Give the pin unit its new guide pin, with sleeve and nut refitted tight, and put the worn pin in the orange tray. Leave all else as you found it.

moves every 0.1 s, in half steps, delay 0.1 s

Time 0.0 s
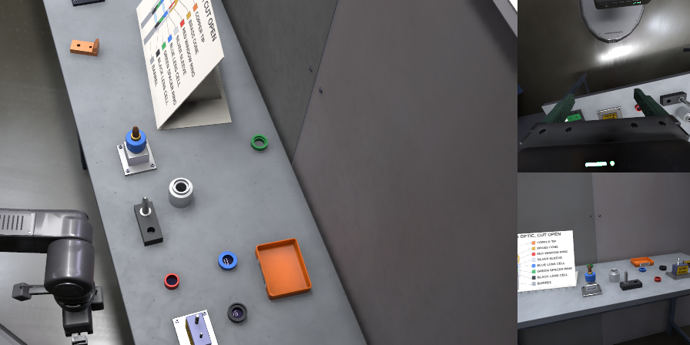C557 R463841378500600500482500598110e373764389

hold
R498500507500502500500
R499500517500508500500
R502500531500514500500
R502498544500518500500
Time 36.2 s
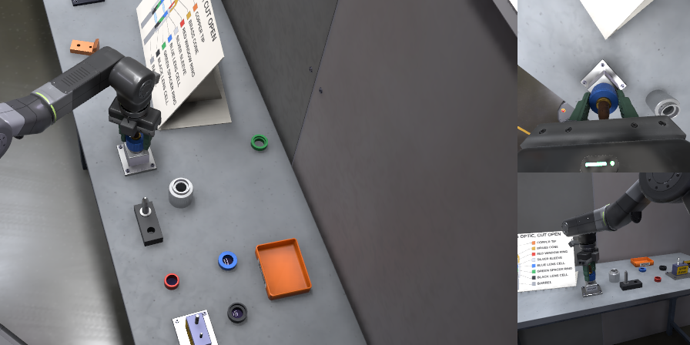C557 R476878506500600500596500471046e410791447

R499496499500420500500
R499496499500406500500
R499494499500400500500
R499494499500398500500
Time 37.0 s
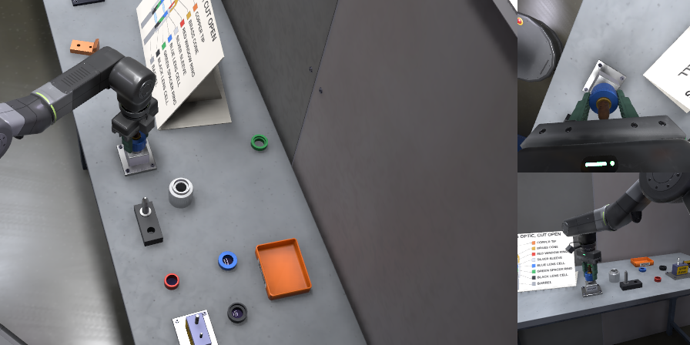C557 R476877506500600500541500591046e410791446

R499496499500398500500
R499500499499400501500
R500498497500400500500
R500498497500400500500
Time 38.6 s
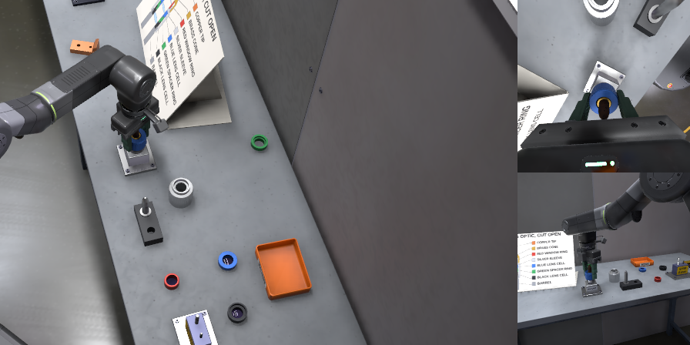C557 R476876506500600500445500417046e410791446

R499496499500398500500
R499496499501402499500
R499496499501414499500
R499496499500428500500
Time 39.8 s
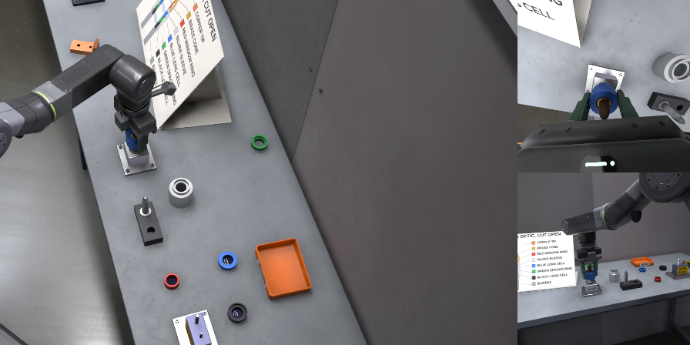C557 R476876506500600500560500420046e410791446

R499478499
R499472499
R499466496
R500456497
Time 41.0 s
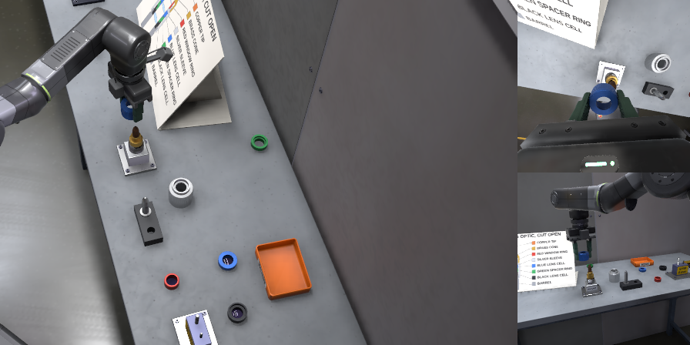C557 R473853513500600500560500420046e407790447

R466506545
R468506545
R468508545
R466504545
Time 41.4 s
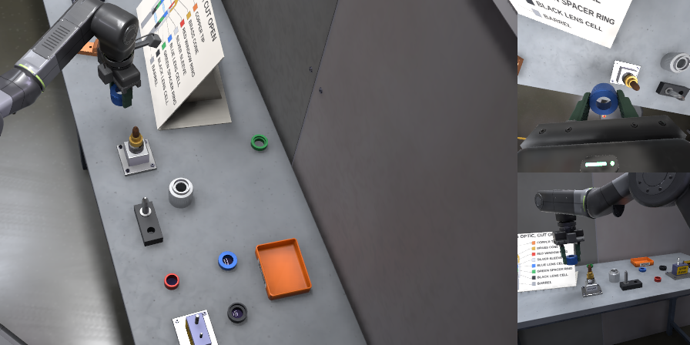C557 R466855523500600500560500420046e405794453

R466502545
R466506545
R467514547
R470522544
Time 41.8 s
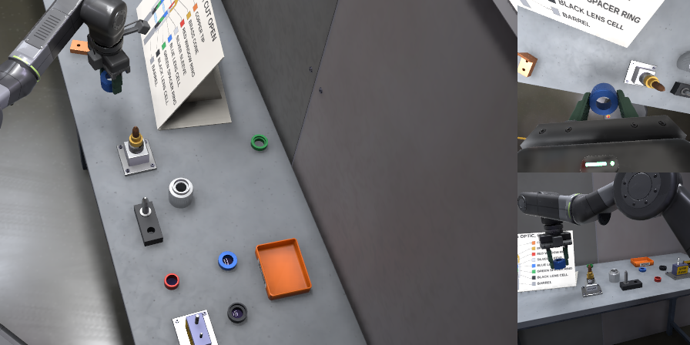C557 R458857534500600500560500420046e403799460

R473532539
R477540532
R482546525
R484550518
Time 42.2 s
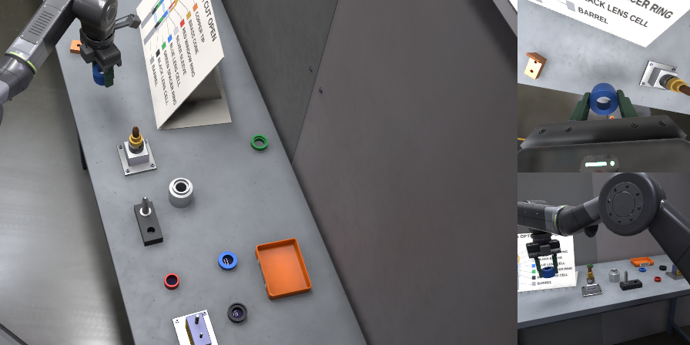C557 R453864543500600500559500420046e401804466

R487554509
R493556504
R499556501
R501556499
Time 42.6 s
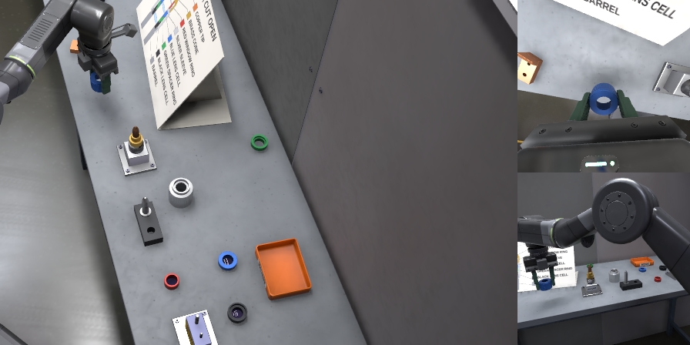C557 R450876546500600500559500420046e400807469

R503552497
R501542499
R499532499
R499522499
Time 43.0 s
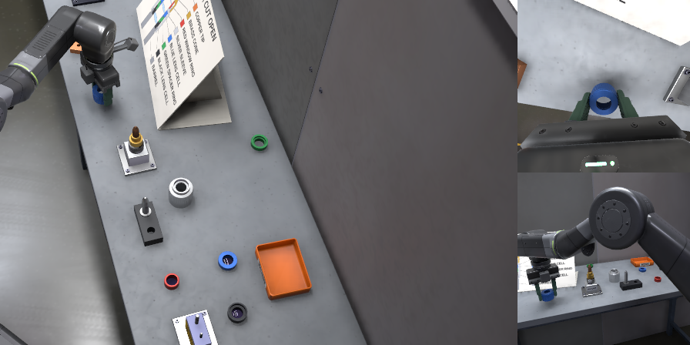C557 R451888547500600500560500420046e401810471

R499514499
R499510499
R497508497
R499506499
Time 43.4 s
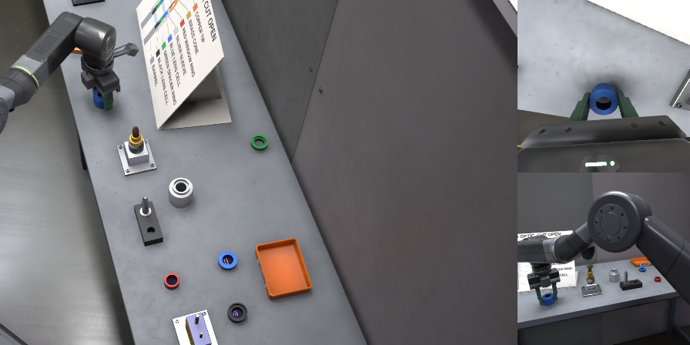C557 R451892547500600500560500420046e402811471

R497504500
hold
hold
hold
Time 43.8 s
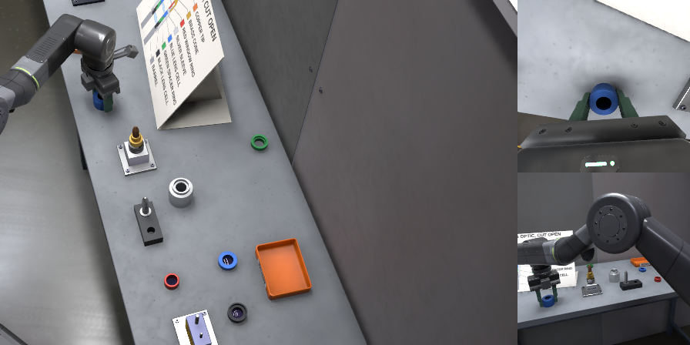C557 R451894547500600500560500420046e402812472

R500496497500500500517
hold
R499498499
hold
hold
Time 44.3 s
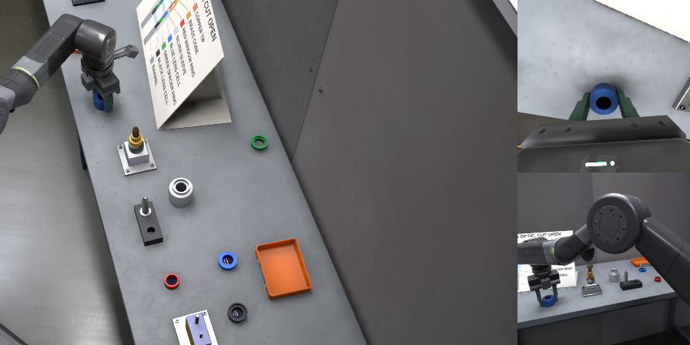C557 R451894547500600500560500420059e402812472

hold
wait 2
R499488496
R499478496
R499468496500506500500
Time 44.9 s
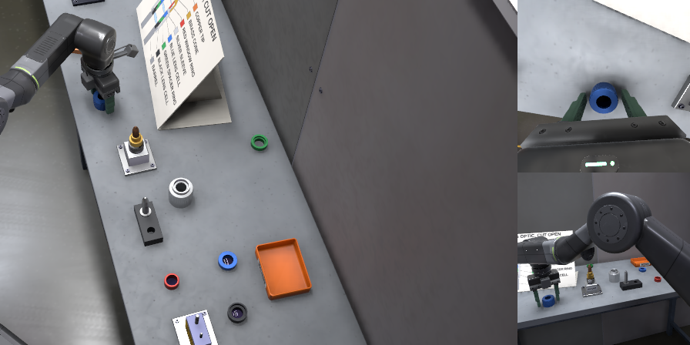C557 R451892547500600500560500420063e402811472

R497464497500514500500
R497454497500524500500
R499444496500530500500
R500434497501534499500
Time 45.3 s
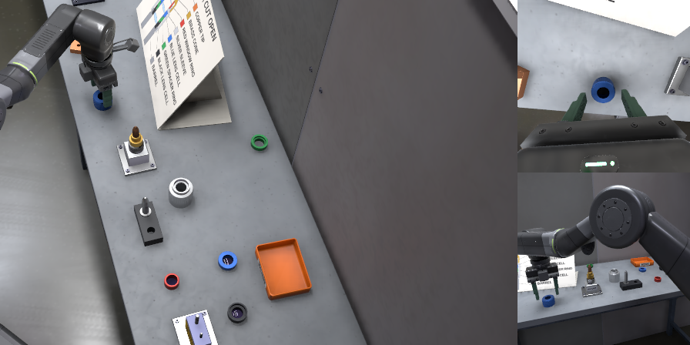C557 R451884546500600500548500412063e401809470

R500432500500534500500
R500434497500532500500
R503438492500532500500
R508438482500534500500
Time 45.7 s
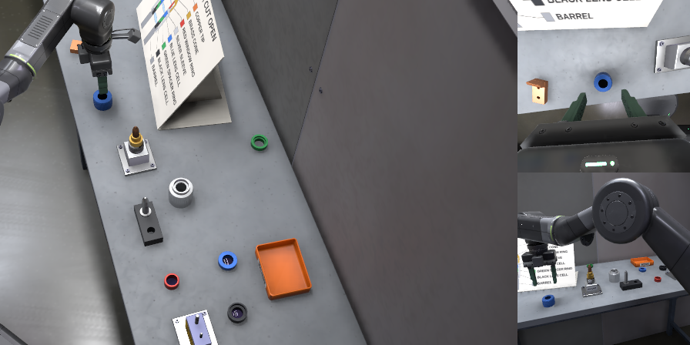C557 R451870546500600500525500403063e400807469

R511444474500534500500
R518452464500534500500
R526460457500532500500
R529470449500532500500
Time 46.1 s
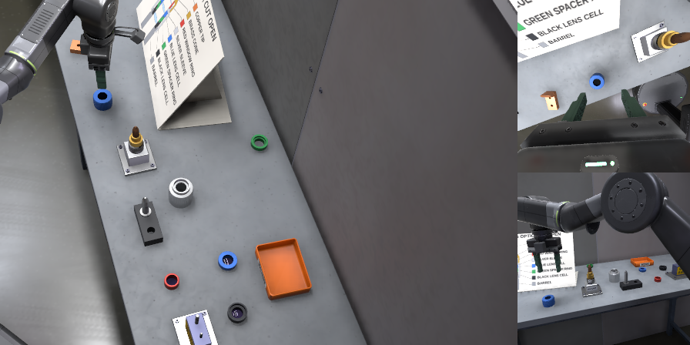C557 R455858540500600500499500400063e401803465

R529482443500534500500
R532488443500534500500
R535492443500532500500
R535494443500532500500
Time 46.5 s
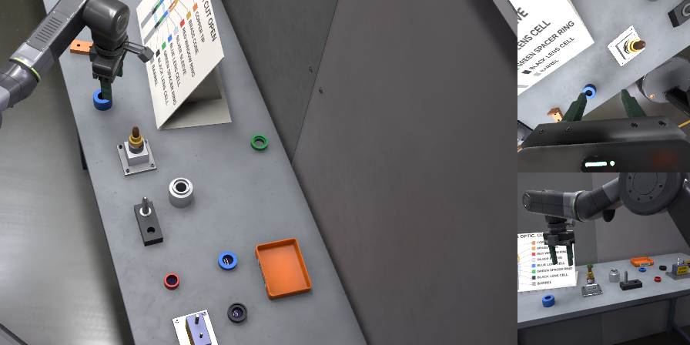C557 R462855528500600500474500404063e403796457

R534492442500534500500
R535494443500534500500
R535496443499532499500
R533498445499532499500
